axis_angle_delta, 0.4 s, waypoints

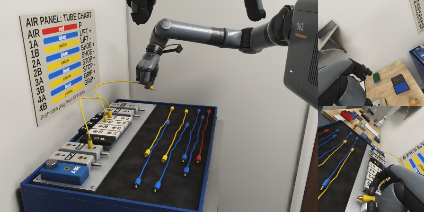R 516 -425 123, 11 2 -99, 42 90 6, 0, tips 17 34 108, 25 56 109, 6 44 65, -13 42 58. L 421 331 441, 0 0 -100, -100 0 0, 96, tips 17 13 122, 29 -106 123, 6 -107 125, -18 -107 121. Base. Camera 460 652 453, 1 -94 -35, -100 -1 0

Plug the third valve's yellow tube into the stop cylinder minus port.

right position: 3.4 -1.7 1.5; rotation: -0.17 -0.72 -0.67 26.6; gripper: 0.1; thumb: 0.1 0.8 -0.3; index: -0.1 -0.7 -0.3; middle: 0.0 0.0 -0.1; ring: 0.0 0.0 -0.1
left position: 0.0 0.0 0.0
base: 0.0 0.0 0.0
